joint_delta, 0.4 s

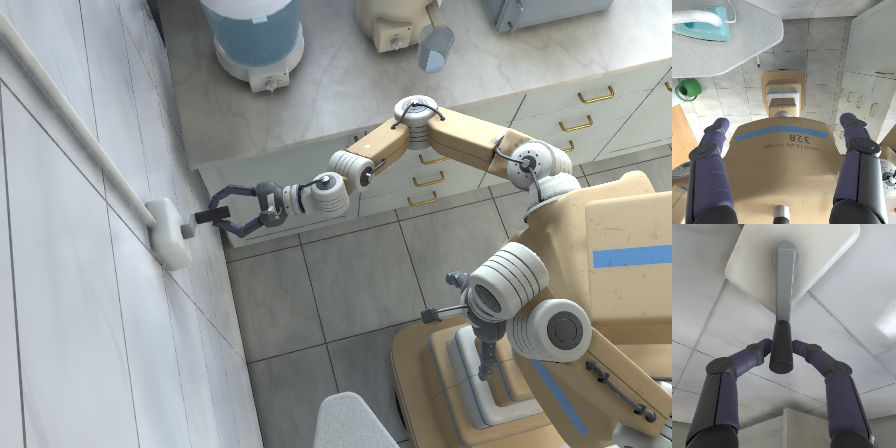R joints 47 52 -43 102 -6 -53 119, 635 -401 1139, 96 -17 -22, 0 -79 62, 17, tips 0 -19 145, 0 14 146. L joints 162 -16 -131 51 15 106 -25, 283 -20 1378, 0 0 -100, 0 -100 0, 126, tips 0 75 146, 0 -74 147. Torso joints 547. Camera 524 120 2287, -9 -35 -93, -97 25 0

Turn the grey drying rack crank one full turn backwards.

R614554298502721480087485t500525488i500467481 L500500500499500501500500
